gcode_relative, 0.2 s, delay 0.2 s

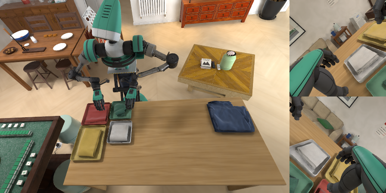R 453 -109 187, 33 8 -94, 91 23 34, 69, tips 15 5 124, 21 89 125, 4 89 125, -13 90 121, -27 91 108. L 455 110 188, 33 -8 -94, -91 23 -34, 70, tips 15 -4 124, 21 -89 125, 4 -89 125, -12 -89 121, -27 -88 109. Base. Camera 1092 323 1108, -61 -8 -79, -1 100 -9

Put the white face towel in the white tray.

T1 G91 G1 X0.0 Y0.0 Z0.0 A0.0 B0.0 C0.0 S69.3
T2 G91 G1 X0.0 Y0.0 Z0.0 A0.0 B0.0 C0.0 S69.1
M100 (base) -51.7 0.3 0.0
